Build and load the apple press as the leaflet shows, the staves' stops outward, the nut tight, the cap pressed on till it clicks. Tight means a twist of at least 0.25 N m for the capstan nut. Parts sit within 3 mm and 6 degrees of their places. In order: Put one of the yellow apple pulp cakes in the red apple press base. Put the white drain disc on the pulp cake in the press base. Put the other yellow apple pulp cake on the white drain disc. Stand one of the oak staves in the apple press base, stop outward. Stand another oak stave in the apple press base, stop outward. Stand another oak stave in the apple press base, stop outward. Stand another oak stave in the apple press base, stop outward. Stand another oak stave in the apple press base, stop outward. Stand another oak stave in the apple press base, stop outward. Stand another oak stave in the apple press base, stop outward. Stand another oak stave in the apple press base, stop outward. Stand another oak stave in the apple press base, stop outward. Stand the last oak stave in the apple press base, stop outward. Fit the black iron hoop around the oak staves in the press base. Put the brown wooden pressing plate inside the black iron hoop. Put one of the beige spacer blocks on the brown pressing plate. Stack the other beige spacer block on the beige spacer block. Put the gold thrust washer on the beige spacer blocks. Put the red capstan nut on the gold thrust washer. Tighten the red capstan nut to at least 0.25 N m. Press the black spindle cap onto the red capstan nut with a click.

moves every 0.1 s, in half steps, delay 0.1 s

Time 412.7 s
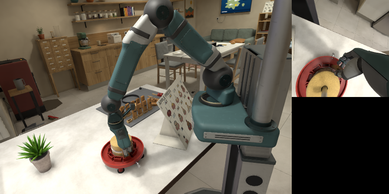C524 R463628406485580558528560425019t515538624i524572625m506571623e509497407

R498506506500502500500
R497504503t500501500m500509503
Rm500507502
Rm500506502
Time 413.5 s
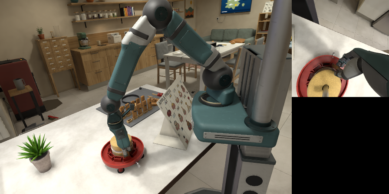C524 R462629407485580558527560425019t515536625i523566625m506574625e509498407

R500496500t500488499i500504500
R501490501t500487498m500495499
R501476501t500489499m500496500
R501462499t500497500i500499500
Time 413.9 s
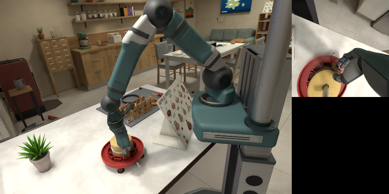C524 R462627407485580558527560425029t515524623i523569625m506568624e509497407

R501450493500498500500t500502501i500499500m500500501
R506444490500496500500t500504501
R511450499500494497500m500501500
R515462513500494497500
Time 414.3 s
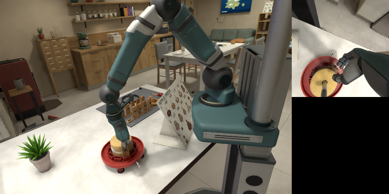C524 R463615406484580558530560425028t515525624i523568625m506568625e517490408

R515480540500494494500
R517496566499494492500
R521506591498494490500
R528510607496494489500
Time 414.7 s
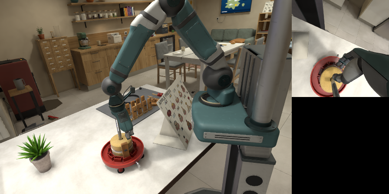C524 R467613416485581557535558427028t515525624i523568625m506568625e519488412

R530508617494494489500
R529510622494496489500
R523510625491496489500
R515510625489496488500
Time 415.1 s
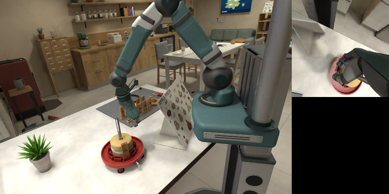C524 R473616446490585552543551426028t515525624i523568625m506568625e519489427

R505510624488496489500
R498510623488494492500
R486510624486490495500
R479510623486488495500
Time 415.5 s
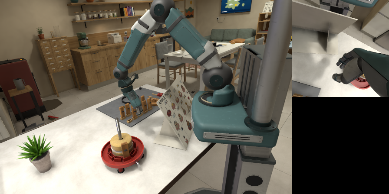C524 R474618470493590544549541423028t515525624i523568625m506568625e516494439

R472510625483486495500
R469510622483484498500
R470510612484484500500
R475512598486486501500
